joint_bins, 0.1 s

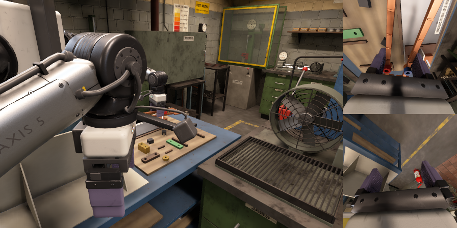R joints 37 72 -25 135 89 -110 54, 346 -357 299, 0 0 -100, 0 -100 0, 94. L joints 46 74 -66 118 72 -80 69, 395 390 123, -1 0 -100, -44 90 0, 62. Torso joints 430. Base. Camera 411 -615 510, 5 93 -37, 100 -5 3

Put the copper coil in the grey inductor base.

128 128 128 128 128 128 128 255 125 134 128 132 129 132 135 141 128 128 128 128
